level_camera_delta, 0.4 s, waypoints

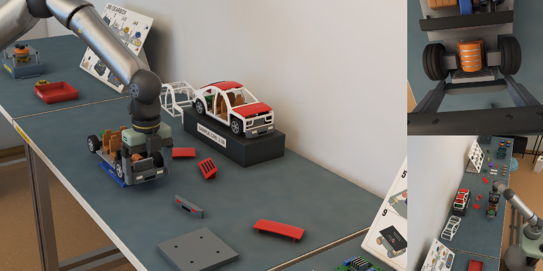R -134 619 1203, 0 100 -1, 84 1 54, 97. Base. Camera 671, 0 39 92, 100 0 0

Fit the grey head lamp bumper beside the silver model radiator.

R496500506500500500490
